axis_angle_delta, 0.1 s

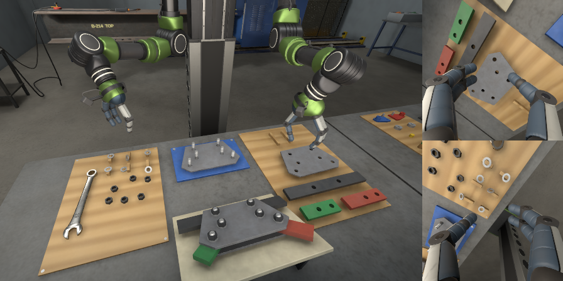R 358 -444 146, 2 2 -100, -80 -60 -3, 55, tips 0 -37 146, 12 35 146, -12 35 146. L 578 111 142, 27 1 -96, -85 -48 -24, 55, tips 0 37 146, 12 -35 146, -12 -35 146. Base. Camera 965 -330 537, -73 25 -63, 29 96 4

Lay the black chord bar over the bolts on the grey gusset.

right position: -0.3 -0.7 0.0; rotation: -0.54 0.55 -0.64 2.3; gripper: 5.5; thumb: 0.0 0.0 0.0; index: 0.0 0.0 0.1; middle: 0.0 0.0 0.0
left position: 3.7 4.5 0.0; rotation: 0.30 -0.33 -0.89 22.9; gripper: 5.4; index: 0.0 0.0 0.0; middle: 0.0 0.0 0.0
base: 0.0 0.0 0.0
